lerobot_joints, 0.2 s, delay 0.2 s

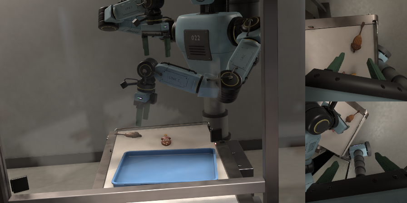R joints 105 20 -77 111 110 -101 95, 325 -29 302, 0 0 -100, 0 -100 0, 110. L joints 56 13 -57 88 56 -98 -4, 478 15 69, 7 -20 -98, -90 -44 2, 68. Torso joints 354. Camera 1508 1162 547, -67 -70 -26, -71 70 -8
{"right_j1.pos": 105.4, "right_j2.pos": 19.6, "right_j3.pos": -77.1, "right_j4.pos": 110.5, "right_j5.pos": 110.2, "right_j6.pos": -101.3, "right_j7.pos": 94.5, "right_grip.pos": 100, "left_j1.pos": 56.2, "left_j2.pos": 13.2, "left_j3.pos": -56.6, "left_j4.pos": 88.5, "left_j5.pos": 56.4, "left_j6.pos": -97.8, "left_j7.pos": -4.1, "left_grip.pos": 62, "t1.pos": 354.4}

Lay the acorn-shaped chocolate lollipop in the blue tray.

{"right_j1.pos": 105.3, "right_j2.pos": 19.6, "right_j3.pos": -77.1, "right_j4.pos": 110.5, "right_j5.pos": 110.2, "right_j6.pos": -101.2, "right_j7.pos": 94.5, "right_grip.pos": 100, "left_j1.pos": 60.1, "left_j2.pos": 6.1, "left_j3.pos": -59.5, "left_j4.pos": 76.9, "left_j5.pos": 55.4, "left_j6.pos": -96.0, "left_j7.pos": -11.1, "left_grip.pos": 62, "t1.pos": 354.4}
